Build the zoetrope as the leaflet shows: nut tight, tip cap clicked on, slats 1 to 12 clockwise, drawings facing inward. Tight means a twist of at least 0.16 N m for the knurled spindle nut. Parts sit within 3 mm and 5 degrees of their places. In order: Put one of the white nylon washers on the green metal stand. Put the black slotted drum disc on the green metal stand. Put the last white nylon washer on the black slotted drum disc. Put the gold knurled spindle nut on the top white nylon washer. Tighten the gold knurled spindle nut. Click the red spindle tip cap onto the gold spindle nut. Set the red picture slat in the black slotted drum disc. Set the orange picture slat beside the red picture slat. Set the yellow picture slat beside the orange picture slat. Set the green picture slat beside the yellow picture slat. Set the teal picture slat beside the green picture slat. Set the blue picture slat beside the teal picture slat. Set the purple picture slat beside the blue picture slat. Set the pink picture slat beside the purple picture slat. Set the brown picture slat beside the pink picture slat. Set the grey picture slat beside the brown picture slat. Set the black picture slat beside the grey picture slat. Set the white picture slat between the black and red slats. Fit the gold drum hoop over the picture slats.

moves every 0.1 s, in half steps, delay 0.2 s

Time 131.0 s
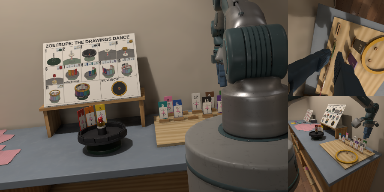C513 R582584609499600500499500400015e570488520

hold
hold
hold
R496498499
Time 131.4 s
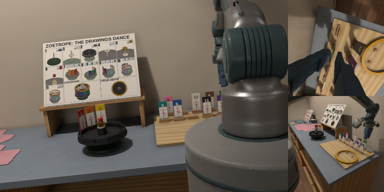C513 R582584609500600500499500400015e570488520

R494498500
R496498499
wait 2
R500506497
R499520499
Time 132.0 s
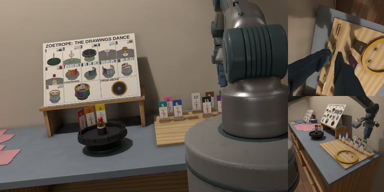C513 R582584609500600500499500400015e569488520

R499542499
R497556500
R499556501
R499546504
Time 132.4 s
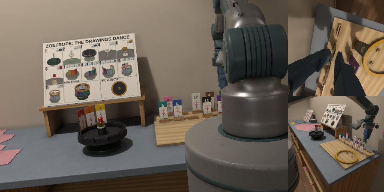C513 R582591609500600500499500400015e569492521

R500530503
R499520499
R499506499
R500502497
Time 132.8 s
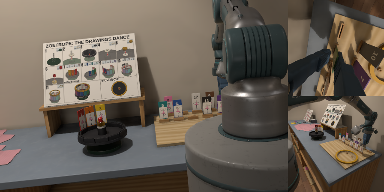C513 R581600610500600500499500400015e570498523

hold
R500498497500500500485
hold
hold
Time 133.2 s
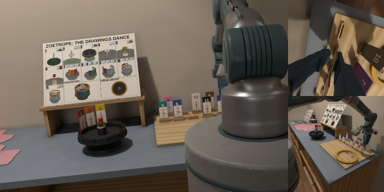C513 R582601610500600500499500400015e570498523

hold
hold
hold
hold
hold
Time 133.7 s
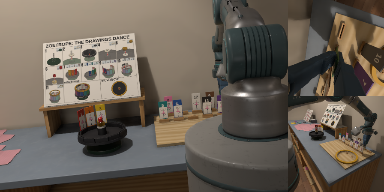C513 R582601610500600500499500400001e570498523

R499492496
R499486499
R499482499
R500480497
R500476497
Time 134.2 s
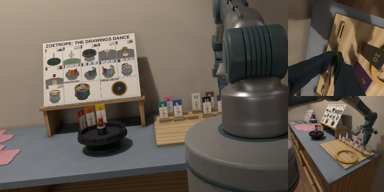C513 R582599610500600500499500400001e570498523

R500472497
R497460497
R497446497
R499424499
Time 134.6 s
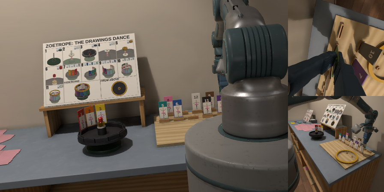C513 R582594610500600500498500400001e570495522

R500412497
R500418497
R499436496
R499464499
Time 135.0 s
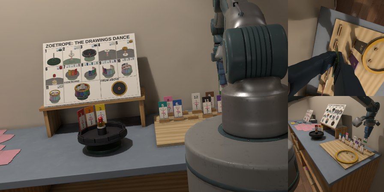C513 R581578610500600500499500400001e569487519

hold
hold
hold
R483494489
